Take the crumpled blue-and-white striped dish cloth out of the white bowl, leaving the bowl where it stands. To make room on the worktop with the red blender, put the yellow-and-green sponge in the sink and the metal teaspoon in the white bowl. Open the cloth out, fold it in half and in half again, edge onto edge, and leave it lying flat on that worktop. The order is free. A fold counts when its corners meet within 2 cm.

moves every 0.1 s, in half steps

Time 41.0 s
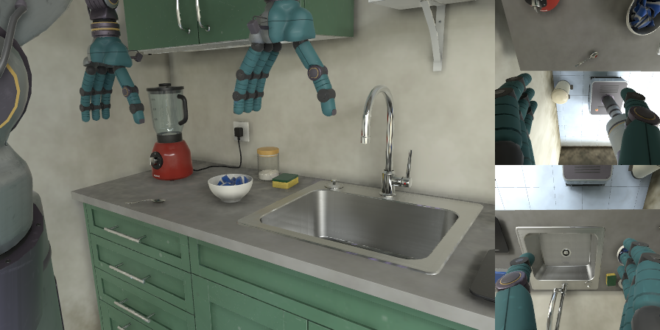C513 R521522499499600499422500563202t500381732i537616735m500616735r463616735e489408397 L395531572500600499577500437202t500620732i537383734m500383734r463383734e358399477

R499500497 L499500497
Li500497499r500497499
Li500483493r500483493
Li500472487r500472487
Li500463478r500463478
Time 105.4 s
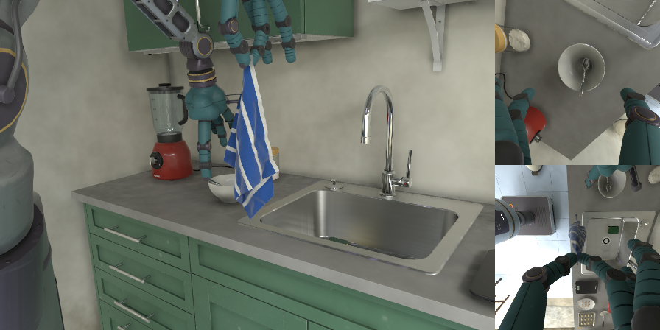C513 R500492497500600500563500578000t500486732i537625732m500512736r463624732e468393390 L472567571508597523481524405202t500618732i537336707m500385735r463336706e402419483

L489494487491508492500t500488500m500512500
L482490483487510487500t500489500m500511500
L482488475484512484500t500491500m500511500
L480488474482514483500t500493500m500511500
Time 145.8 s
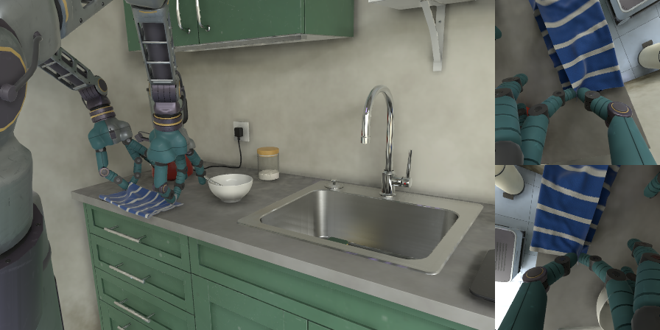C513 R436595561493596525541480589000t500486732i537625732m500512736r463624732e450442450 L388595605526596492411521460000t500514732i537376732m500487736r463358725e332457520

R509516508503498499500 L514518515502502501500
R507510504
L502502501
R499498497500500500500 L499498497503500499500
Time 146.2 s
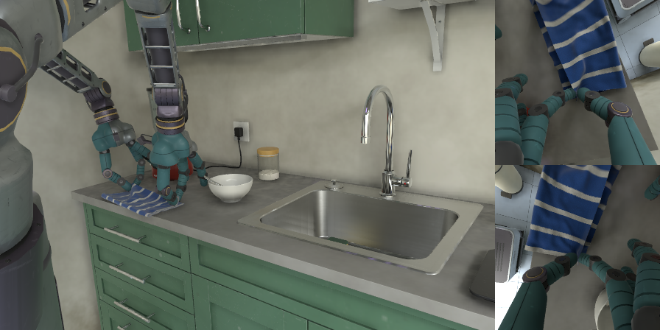C513 R437597562492596526540479589000t500486732i537625732m500512736r463624732e451445452 L389597607526596492410521460000t500514732i537376732m500487736r463358725e334461522

hold
hold
hold
hold
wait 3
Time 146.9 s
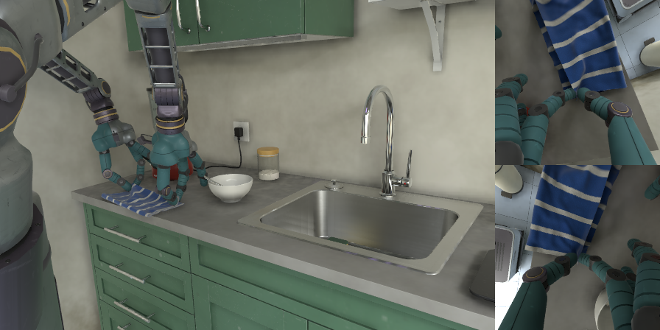C513 R437597562493596525540480589000t500486732i537625732m500512736r463624732e450445452 L389597607526596492410521461000t500514732i537376732m500487736r463358725e334460521

R501492498 L501488498500504500500
R501486498 L503480499500506500500
R501484498 L503478502500508500500
R503490499 L504488500500508500500
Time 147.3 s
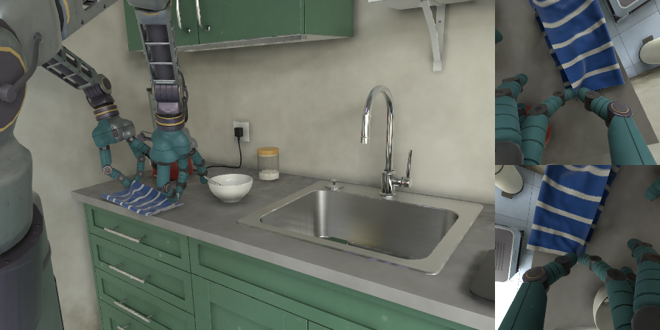C513 R437594562493596526540479589000t500486732i537625732m500512736r463624732e451443451 L390594608526596491409521465000t500514732i537376732m500487736r463358725e334460521

R503500502 L505502503500508500500
R503510502 L506512501500508500500
R502516501 L506518501
R502514501 L505516503502504501500
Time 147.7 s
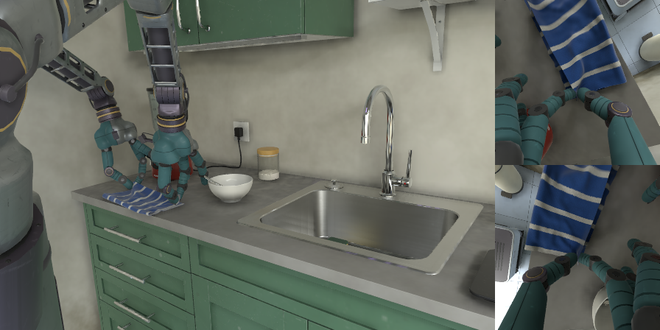C513 R438597563492596525540480589000t500486732i537625732m500512736r463624732e451445452 L391596609525596490407521469000t500514732i537376732m500487736r463358725e336463523

R501508498 L503508499
hold
hold
hold
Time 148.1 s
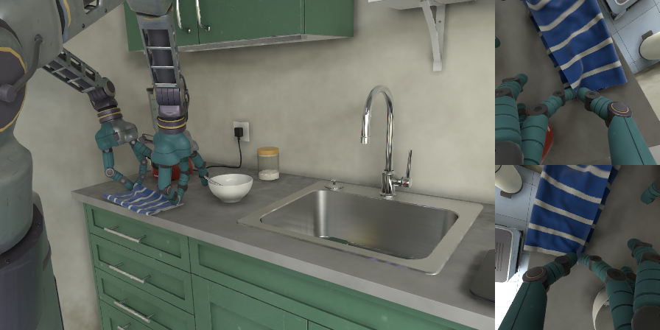C513 R438597563492596525540480589000t500486732i537625732m500512736r463624732e451446452 L391597609525596490407521470000t500514732i537376732m500487736r463358725e337464523

hold
hold
L502500497
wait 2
L501500498
hold
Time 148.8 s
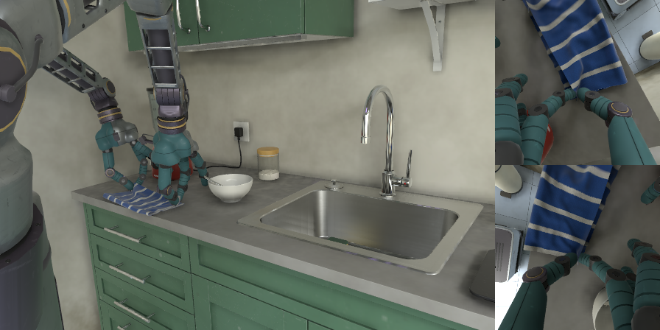C513 R438597563492596525540480589000t500486732i537625732m500512736r463624732e451446452 L391597609525596490407521470000t500514732i537376732m500487736r463358725e337464523

hold
hold
Rt500521489i500503498m500467482r500504499 Lt500479490i500496499m500534483r500498498
Rt500508495i500519490m500484491r500518491 Lt500492495i500481490m500517491r500493495
Rt500493498i500531482m500505497r500525486 Lt500507498i500476487m500497497r500481485
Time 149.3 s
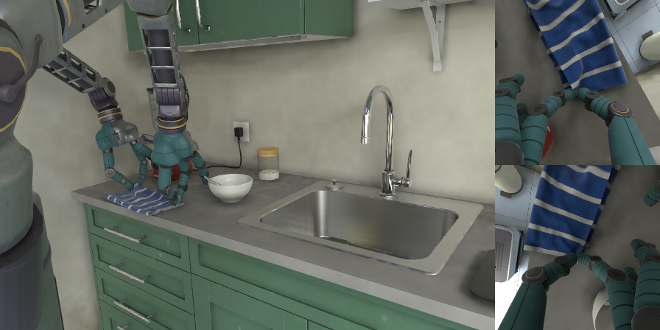C513 R438597563492596525540480589000t500485732i537636727m500512735r463635727e451446452 L391597609525596490407521470000t500514732i537365727m500487735r463358724e337464523

Rt500488500i500527483m500512499r500527483 Lt500513500i500471482m500489499
Rt500487501i500520485m500514501r500523483 Lt500514501i500476483m500488500r500485488
Rt500491501i500512490m500510501r500516488 Lt500509501i500485488
Rm500503501 Lt500505500m500497500
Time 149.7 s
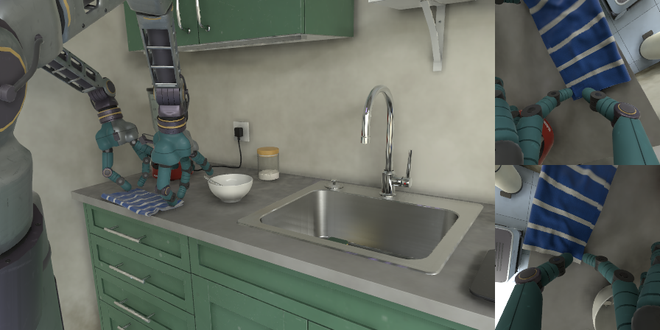C513 R438597563493596526540479589022t500474732i537662708m500525734r463662708e451446452 L391597609525596490407521470022t500526732i537337708m500476735r463344714e337464523

Lt500503500r500494494
Lr500494494
Rt500498501
Lt500502501r500496497
hold
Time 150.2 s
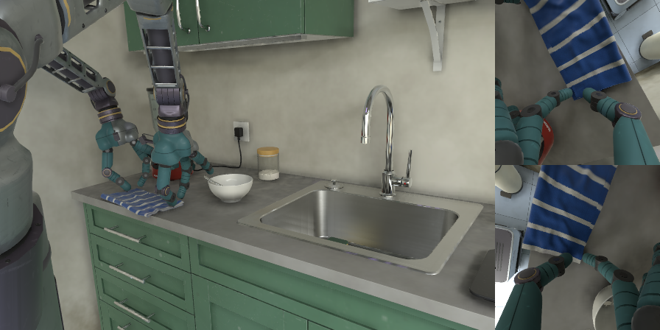C513 R438597563492596525540480589022t500474731i537664707m500524735r463664707e451446452 L391597609525596490407521470023t500527731i537336707m500476734r463345715e337464523

Lr500495496
R502492497t500492501m500505500 L499492497t500510501m500493500r500494494
R505476496t500489501m500507500 L498476499t500511501r500494494
R502460492501498498500t500491500 L493460496500496500500r500494494
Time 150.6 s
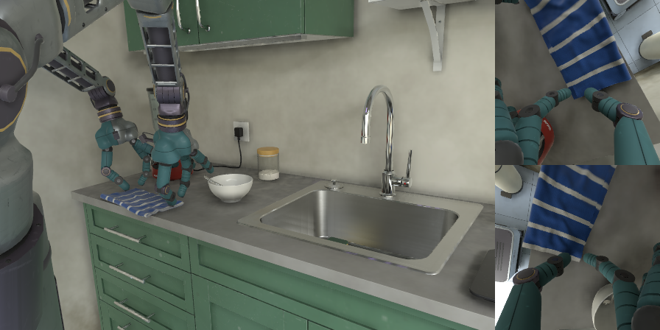C513 R438595563493596525540480589032t500468732i537664707m500528735r463664707e451444451 L391595610525596490407521470034t500533732i537336707m500471734r463342712e337463523

R497450485499496495500t500498500 L488448488503492502500t500501500r500496496
R488450477497492489500 L483448478507484504500
R476454470496488484500t500502500 L476454465509474508500t500497499
R471462462493486477500 L471462455511468509500r500496496
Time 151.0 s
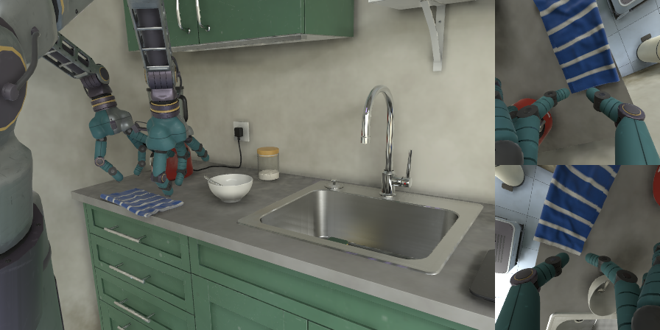C513 R436585559498597524533478592037t500466732i537664707m500531735r463664707e446435447 L387585606522598498411519459038t500535732i537336707m500469734r463344714e333447516

R470464461492484474500 L471462450513468510500r500492492
R470466461493484477500 L472462453510470511500t500499500r500491492
R472468460493484480500 L479466457508468510500
R480476463494484483500 L486476469503468506500
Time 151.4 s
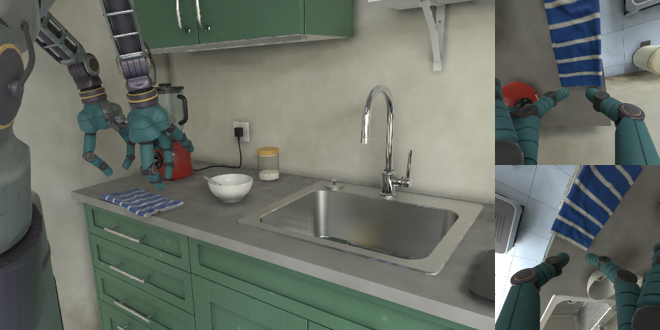C513 R431577551511597521518477596037t500466732i537664707m500531735r463664707e431426443 L381577597515598512423519439037t500534732i537336707m500469734r463341712e334426503

R485488463495482485500 L495486481497466505500r500494494
R492496463494482490500 L501494491494466503500r500494494
R494500464495482492500 L508498495493466500500
R495500462497482494500 L506498497493466500500
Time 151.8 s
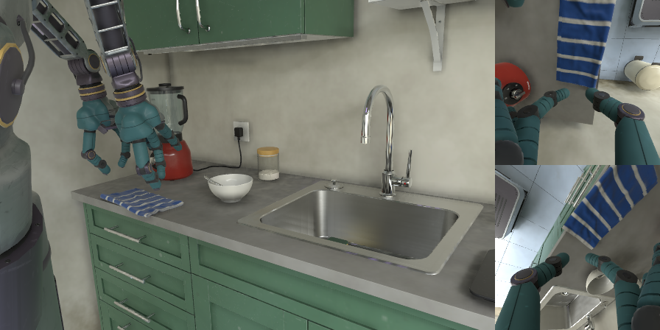C513 R429575543516597520503479598037t500466732i537664707m500531735r463664707e427421439 L380575594510599513442516420037t500534732i537336707m500469734r463341711e339422501

R495500462499482495500 L508500498493466500500
R496500463497482494500 L508500498494466499500
R496502463496482495500 L506500497494466499500
R495500465496482495500 L508500498497466498500
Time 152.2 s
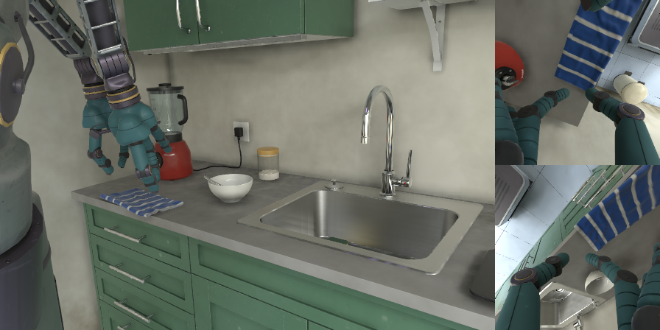C513 R428575536517596522487480597037t500466732i537664707m500531735r463664707e426416435 L382575594508599510466512407037t500534732i537336707m500469734r463341711e344422502

R496500463496482495500 L506500497497466498500
R496500463497482494500 L506498497496466500500e513506505
R495500465497482494500 L506498497496466500500
R492502470497480494500 L513500498497466498500
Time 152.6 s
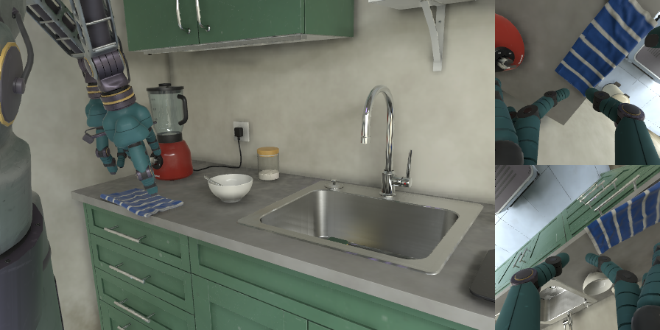C513 R427575528518596523472482594037t500466732i537664707m500531735r463664707e425412431 L383575594506600508493508401037t500534732i537336707m500469734r463341711e348423502

R492502479497480494500 L517500499497466498500
R489500491495478492500 L522500499496466500500
R485500503493476491500 L531500499496466500500
R481502509494476490500 L535500500497466501500
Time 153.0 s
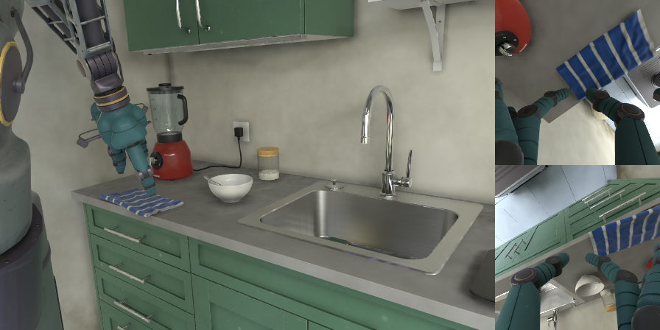C513 R425575526519595524455487588037t500466732i537664707m500531735r463664707e424412430 L388575595505600506521505402037t500534732i537336707m500469734r463341711e354424503

R480502514496474491500 L538500499497466501500
R481500512498474492500 L537498501498466499500
R481500512498474492500 L535498500497466501500
R474502520498474492500 L537504496497466501500
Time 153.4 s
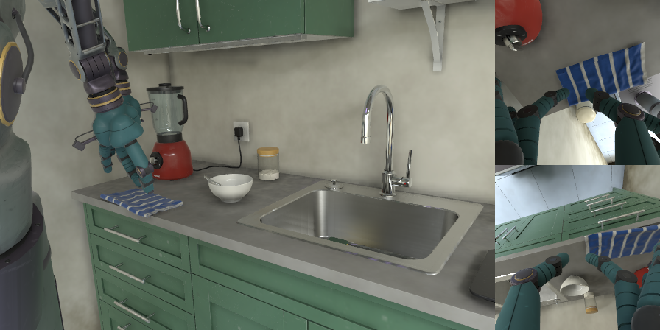C513 R420575530520595525437493577037t500466732i537664707m500531735r463664707e423414432 L395575595503600504547502412037t500534732i537336707m500469734r463341711e362426504

R469506533498476492500 L541506497497466501500
R462512552497482494500 L542512488497472501500
R455520573499490495500 L537518480499484502500
R449522586501494498500 L534522474499494502500
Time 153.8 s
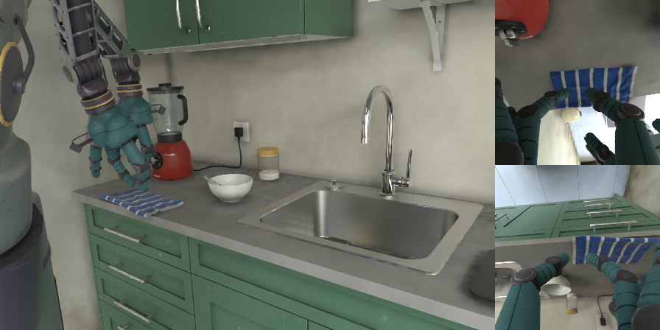C513 R412578541522594525427499568037t500466732i537664707m500531735r463664707e420423440 L404578593501600502564501423037t500534732i537336707m500469734r463341711e371428505

R447524590503498499500 L531524472499498502500
R451522587 L532522473499498502500
R450522584504498500500 L530522473499498502500
R457520572 L526518476497498501500
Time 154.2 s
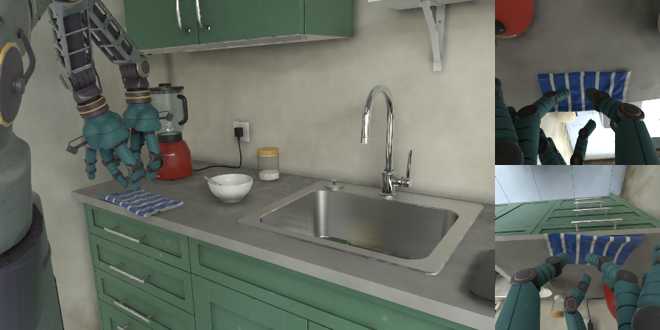C513 R401583560523595523426502567037t500466732i537664707m500531735r463664707e414441452 L411583588500600501566501425037t500534732i537336707m500469734r463341711e376429504

R470516554 L518514481
R483508532 L512506488500498500500
R494502510
L502498497
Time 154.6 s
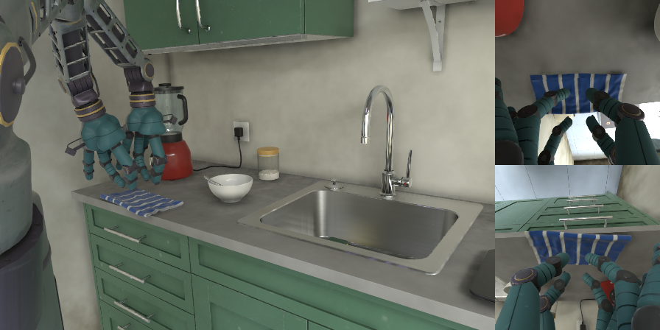C513 R396585568523595524426501567037t500466732i537664707m500531735r463664707e411450455 L414585586500600501567501426037t500534732i537336707m500469734r463341711e378430504

hold
hold
L499500497
R499502497 L499502497
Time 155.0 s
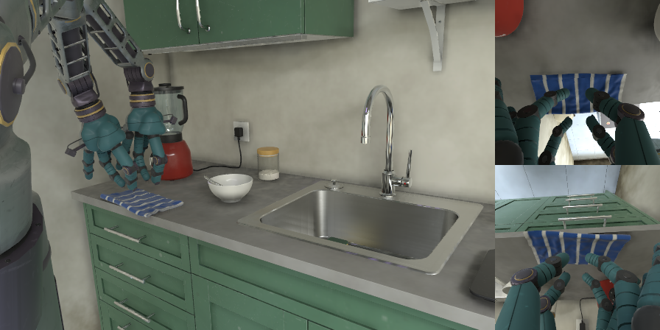C513 R396585568522594525426500567037t500466732i537664707m500531735r463664707e411449455 L413585586500600500567500426037t500534732i537336707m500469734r463341711e378430504

R498516496501500498500 L498518496
R496534495501498498500 L496536495498500499500
R495548497 L495548497
R497548498 L497548498
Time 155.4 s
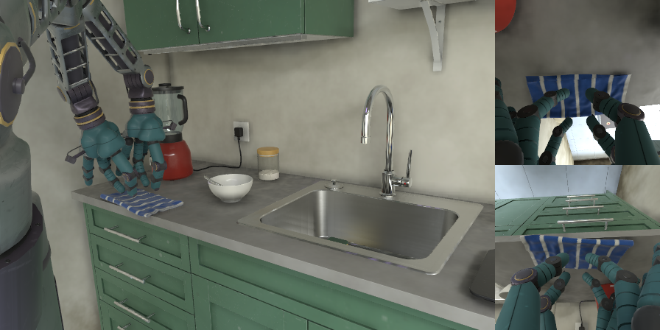C513 R396592568523594525425500566037t500466732i537664707m500531735r463664707e409452456 L412591586500600499567499426037t500534732i537336707m500469734r463341711e379434506

R498538496 L498540496
R500526496 L499528495
R501512498 L500512496
hold
